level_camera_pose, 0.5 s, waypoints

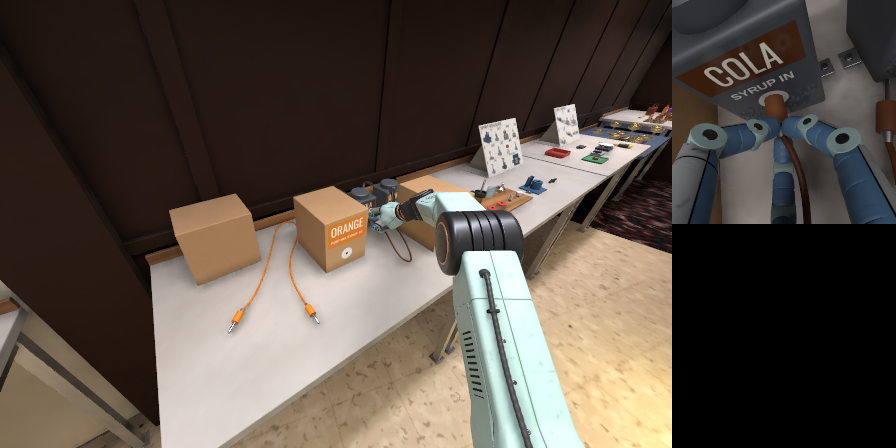R 144 506 788, -47 62 63, 77 64 -6, 7, tips 0 -12 144, 7 3 146, -12 7 149. Base. Camera 564, 0 55 83, 100 0 0
R536626447453562563577564494007t500500500i500500500m500500500 B500500500

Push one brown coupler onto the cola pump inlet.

R536627447453563562577564494027t500490503i511508500m494504498
